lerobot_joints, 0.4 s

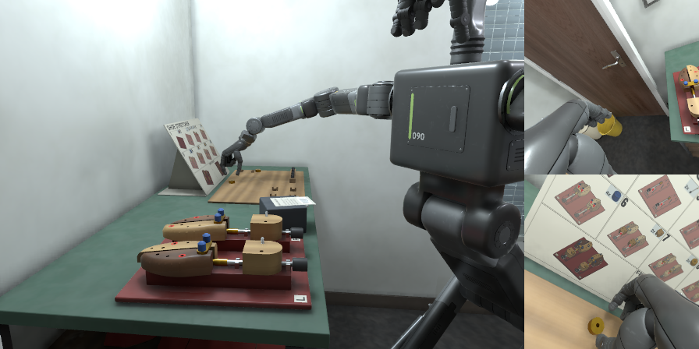R joints 94 97 -113 63 101 -34 -1, 309 -786 55, 0 1 -100, 81 -58 -1, 23, tips 15 20 124, 15 73 126, 6 43 74, -10 40 66, -21 39 60. L joints 135 55 -80 116 98 -105 67, 356 223 446, 0 0 -100, -100 -10 0, 96, tips 15 12 123, 21 -106 124, 4 -106 125, -13 -107 122, -28 -104 102. Torso joints 296. Base. Camera 736 569 361, -38 -90 -22, -92 39 0
{"right_j1.pos": 93.8, "right_j2.pos": 97.4, "right_j3.pos": -113.0, "right_j4.pos": 62.6, "right_j5.pos": 101.0, "right_j6.pos": -34.3, "right_j7.pos": -1.5, "right_grip.pos": 24, "right_thumb_x.pos": 14.9, "right_thumb_y.pos": 20.5, "right_thumb_z.pos": 124.4, "right_index_x.pos": 15.1, "right_index_y.pos": 72.8, "right_index_z.pos": 125.6, "right_middle_x.pos": 6.1, "right_middle_y.pos": 43.4, "right_middle_z.pos": 74.3, "right_ring_x.pos": -9.9, "right_ring_y.pos": 40.0, "right_ring_z.pos": 66.1, "right_little_x.pos": -21.5, "right_little_y.pos": 39.0, "right_little_z.pos": 59.9, "left_j1.pos": 134.8, "left_j2.pos": 55.4, "left_j3.pos": -79.6, "left_j4.pos": 116.3, "left_j5.pos": 98.3, "left_j6.pos": -104.9, "left_j7.pos": 66.5, "left_grip.pos": 100, "left_thumb_x.pos": 15.1, "left_thumb_y.pos": 12.0, "left_thumb_z.pos": 123.1, "left_index_x.pos": 21.1, "left_index_y.pos": -105.7, "left_index_z.pos": 124.2, "left_middle_x.pos": 4.0, "left_middle_y.pos": -106.2, "left_middle_z.pos": 125.3, "left_ring_x.pos": -12.5, "left_ring_y.pos": -106.9, "left_ring_z.pos": 121.5, "left_little_x.pos": -28.1, "left_little_y.pos": -104.4, "left_little_z.pos": 102.2, "t1.pos": 295.7, "forward.pos": 0.0, "left.pos": 0.0, "turn_left.pos": 0.0}

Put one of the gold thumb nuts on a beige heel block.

{"right_j1.pos": 91.4, "right_j2.pos": 94.9, "right_j3.pos": -119.0, "right_j4.pos": 60.6, "right_j5.pos": 109.1, "right_j6.pos": -27.5, "right_j7.pos": -4.8, "right_grip.pos": 23, "right_thumb_x.pos": 15.2, "right_thumb_y.pos": 20.6, "right_thumb_z.pos": 124.2, "right_index_x.pos": 15.4, "right_index_y.pos": 72.1, "right_index_z.pos": 125.3, "right_middle_x.pos": 6.0, "right_middle_y.pos": 43.8, "right_middle_z.pos": 74.6, "right_ring_x.pos": -9.8, "right_ring_y.pos": 40.5, "right_ring_z.pos": 65.6, "right_little_x.pos": -21.1, "right_little_y.pos": 38.7, "right_little_z.pos": 59.9, "left_j1.pos": 134.8, "left_j2.pos": 55.4, "left_j3.pos": -79.6, "left_j4.pos": 116.3, "left_j5.pos": 98.3, "left_j6.pos": -104.9, "left_j7.pos": 66.5, "left_grip.pos": 100, "left_thumb_x.pos": 15.0, "left_thumb_y.pos": 12.0, "left_thumb_z.pos": 123.1, "left_index_x.pos": 21.1, "left_index_y.pos": -105.6, "left_index_z.pos": 124.2, "left_middle_x.pos": 4.0, "left_middle_y.pos": -106.2, "left_middle_z.pos": 125.3, "left_ring_x.pos": -12.6, "left_ring_y.pos": -106.9, "left_ring_z.pos": 121.5, "left_little_x.pos": -28.1, "left_little_y.pos": -104.4, "left_little_z.pos": 102.2, "t1.pos": 295.7, "forward.pos": 0.0, "left.pos": -0.1, "turn_left.pos": 0.0}
